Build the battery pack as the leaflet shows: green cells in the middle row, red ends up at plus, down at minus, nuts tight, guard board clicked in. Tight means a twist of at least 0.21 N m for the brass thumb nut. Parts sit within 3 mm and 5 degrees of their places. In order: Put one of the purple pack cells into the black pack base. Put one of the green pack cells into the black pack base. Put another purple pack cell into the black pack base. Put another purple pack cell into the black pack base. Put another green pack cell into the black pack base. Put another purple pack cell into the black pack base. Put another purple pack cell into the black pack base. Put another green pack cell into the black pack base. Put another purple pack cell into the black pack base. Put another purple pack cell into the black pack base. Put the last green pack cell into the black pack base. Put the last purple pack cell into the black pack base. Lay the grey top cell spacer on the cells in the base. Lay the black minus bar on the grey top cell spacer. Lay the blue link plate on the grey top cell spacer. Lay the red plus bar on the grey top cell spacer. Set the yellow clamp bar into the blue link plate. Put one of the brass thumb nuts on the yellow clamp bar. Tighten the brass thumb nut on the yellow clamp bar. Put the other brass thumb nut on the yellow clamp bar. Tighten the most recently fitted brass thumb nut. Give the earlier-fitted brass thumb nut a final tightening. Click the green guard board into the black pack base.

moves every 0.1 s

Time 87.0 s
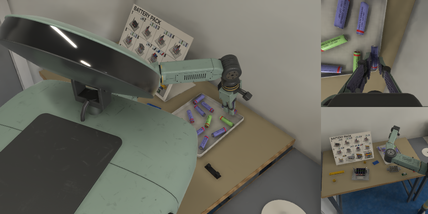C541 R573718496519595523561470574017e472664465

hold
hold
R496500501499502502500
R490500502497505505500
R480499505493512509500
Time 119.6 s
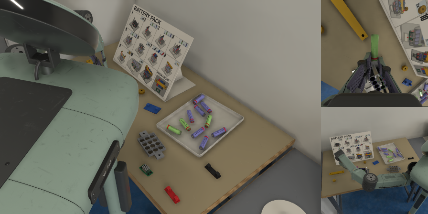C541 R435709557527596506596473508017e388647470

R506496509492465470500
R505499509487464468500
R504499509483465466500
R505498509480469465500
R506498509477471465500
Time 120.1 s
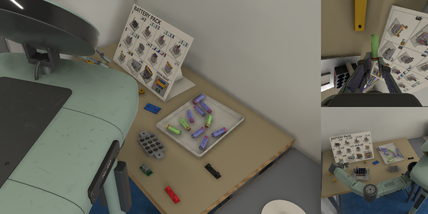C541 R438708562572568513542441569017e378664465

R506498509474475465500e496538498
R506498509471478465500e500536500
R506498509469483465500
R506499509468487465500
R505501507473492470500
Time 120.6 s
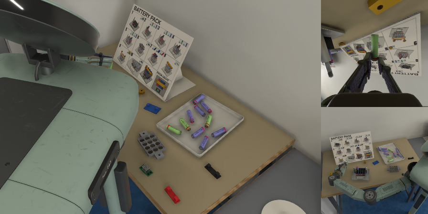C541 R441707567596520517486482597017e380685466

R504505505479495476500
R502513503487498486500
R500519501494499494500
R500517500
R500512500
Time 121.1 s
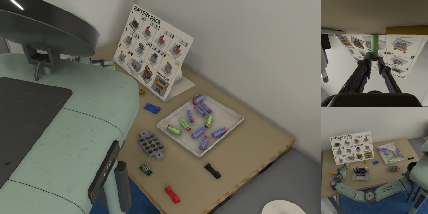C541 R442714568598505519481502598017e384696467

R500506500
R500503500500500500517
R500501500
hold
hold
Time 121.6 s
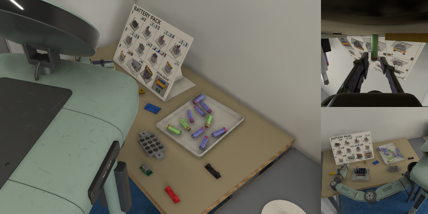C541 R442715568598505519481502598034e385697468

hold
hold
R500500500500500501500
R500500500500500502500
R500499499499500505500
R500498500498500512500e492476500
